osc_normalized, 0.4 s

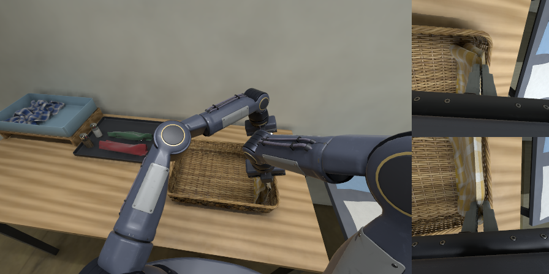R 432 -155 168, 22 -33 -92, 1 -94 34, 8. L 609 -154 168, 8 -33 -94, 1 -94 33, 2. Base. Head 8 45. Camera 54 11 725, 70 10 -71, 14 -99 0

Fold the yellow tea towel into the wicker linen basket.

[0.004, 0.043, -0.092, -0.080, 0.006, 0.000, 0.91, 0.002, 0.044, -0.088, -0.082, 0.005, -0.002, 0.95, 0.000, 0.000, 0.000, 0.000, 0.000]
